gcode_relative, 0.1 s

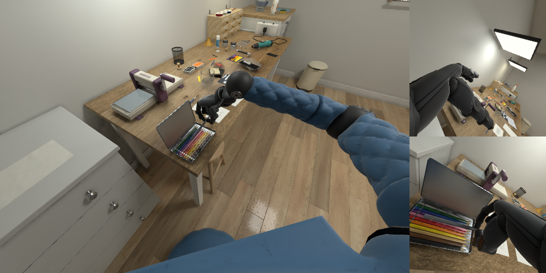R 576 -111 74, -2 3 -100, 87 49 0, 0, tips 17 36 107, 24 52 109, 6 45 64, -14 43 57. L 493 321 355, 44 -87 -24, -89 -38 -25, 96, tips 17 13 122, 29 -106 124, 6 -107 125, -18 -107 121. Camera 184 -16 465, 62 -14 -78, -22 -98 0

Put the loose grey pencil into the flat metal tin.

T1 G91 G1 X-7.4 Y6.5 Z0.4 A0.0 B0.1 C-0.3 S0.6
T2 G91 G1 X0.0 Y0.4 Z-0.2
